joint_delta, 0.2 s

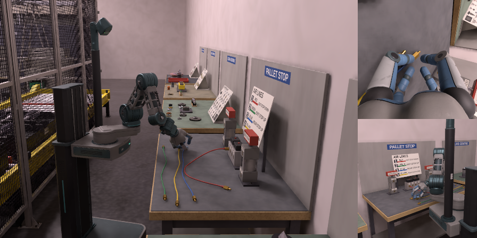R joints -38 75 32 132 -52 23 -43, 514 172 38, 25 72 -65, 82 19 54, 27, tips 0 -23 157, 24 0 157, 0 24 157, -23 0 157. Torso joints 579. Base. Camera 891 -1670 670, -21 95 -24, 97 22 1

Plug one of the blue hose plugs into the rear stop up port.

R473516510490502492506502t500499500i500500500m500500500r500500500 T498 B500500500
